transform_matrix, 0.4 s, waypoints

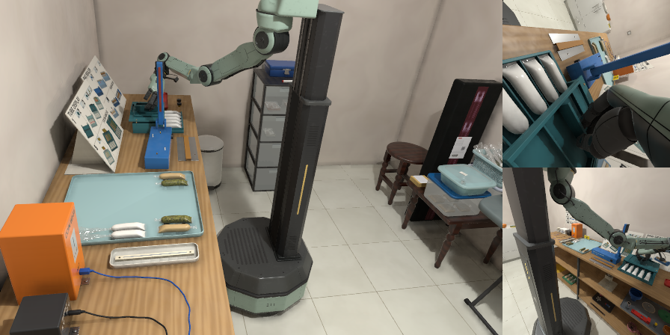R 594 -397 98, 50 5 -86, -8 100 1, 1, tips 20 46 149, 31 67 150, 9 66 149, -13 51 68. Base. Camera 475 1508 836, -21 -84 -50, -98 18 9
matrix: -0.860 -0.080 0.504 0.594 -0.064 0.997 0.048 -0.397 -0.506 0.009 -0.862 0.098; gripper: 0.001; thumb: 0.020 0.046 0.149; index: 0.031 0.067 0.150; middle: 0.009 0.066 0.149; ring: -0.013 0.051 0.068
base: 0.000 0.000 0.000

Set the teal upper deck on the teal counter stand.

matrix: -0.860 -0.080 0.504 0.594 -0.064 0.997 0.048 -0.398 -0.506 0.009 -0.862 0.089; gripper: 0.000; thumb: 0.020 0.058 0.145; index: 0.030 0.061 0.148; middle: 0.008 0.058 0.145; ring: -0.013 0.051 0.067
